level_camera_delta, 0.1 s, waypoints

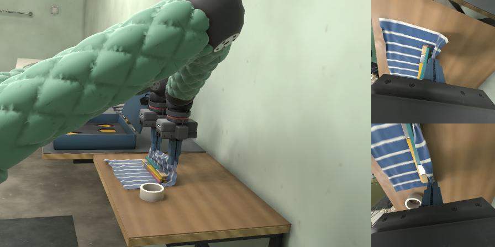R 7 405 1165, 0 100 0, 91 0 42, 2. L -54 410 1292, 0 100 1, 91 0 41, 2. Camera 476, 3 24 97, 99 -11 0

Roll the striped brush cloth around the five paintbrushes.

R494499498499499500502 L496498499499501500502
